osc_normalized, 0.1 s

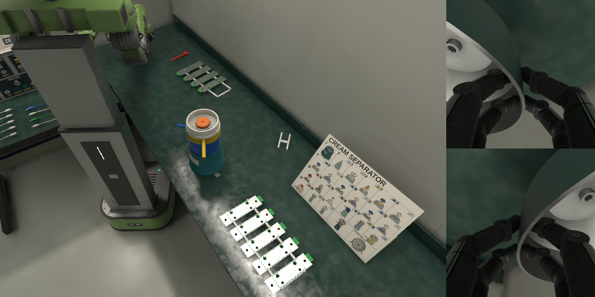R 740 -109 924, 42 0 -91, 0 100 0, 0, tips 19 -4 146, 18 8 146, -18 7 146, -18 -6 146. L 742 108 922, 42 0 -91, 0 100 0, 0, tips 19 5 146, 18 -8 147, -18 -7 146, -18 6 146. Base. Camera -1053 -611 1919, 64 1 -77, -1 -100 -2

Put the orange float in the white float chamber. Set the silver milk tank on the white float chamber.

[0.000, 0.000, 0.061, 0.000, 0.000, 0.000, 1.00, 0.000, 0.000, 0.000, 0.000, 0.000, 0.000, 0.000, 0.000, 0.000, 0.000, 0.000, 0.000, 0.001, 0.000, 0.063, 0.000, 0.000, 0.000, 1.00, 0.000, 0.000, 0.000, 0.000, 0.000, 0.000, 0.000, 0.000, 0.000, 0.000, 0.000, 0.000, 0.000, 0.000, 0.000]
